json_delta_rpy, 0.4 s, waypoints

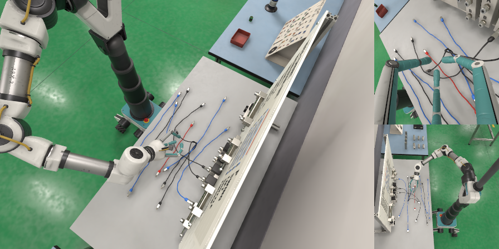R 519 -179 167, 13 69 -72, 32 -71 -62, 27, tips 0 -20 199, 18 10 200, -17 10 199. Base. Camera 709 -396 1038, -22 33 -92, 81 59 2

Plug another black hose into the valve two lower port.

{"arm": {"position": {"x": -36.1, "y": 18.7, "z": -30.5}, "rotation": {"roll": -7.5, "pitch": -2.0, "yaw": 30.7}, "thumb": {"thumb_x": 0.0, "thumb_y": -0.6, "thumb_z": -0.1}, "index": {"index_x": 0.1, "index_y": 0.0, "index_z": 0.0}, "middle": {"middle_x": 0.0, "middle_y": 0.1, "middle_z": 0.0}}, "base": {"forward": 0.1, "left": -0.1, "turn_left": 0.0}}
